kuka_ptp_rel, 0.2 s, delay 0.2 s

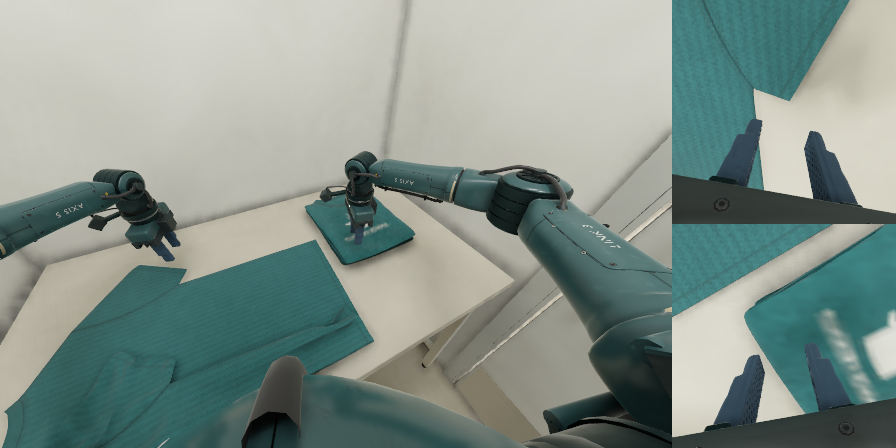R joints 82 27 -91 70 -95 83 -47, 562 -162 103, -1 0 -100, 100 0 -1, 38. L joints 85 40 -96 57 -89 77 -73, 600 340 101, 5 0 -100, 100 -1 5, 40. Torso joints 413. Base. Head -11 41. Camera 114 -16 549, 74 -14 -66, -19 -98 0

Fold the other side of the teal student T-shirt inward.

R: PTP_REL {A1 -0.05, A2 -0.32, A3 -0.03, A4 -0.54, A5 0.03, A6 0.02, A7 -0.22}
L: PTP_REL {A1 -0.16, A2 -0.30, A3 0.04, A4 -0.69, A5 0.12, A6 -0.03, A7 -0.41}
SET_base({forward 2.7, left 1.8, turn_left -0.36})
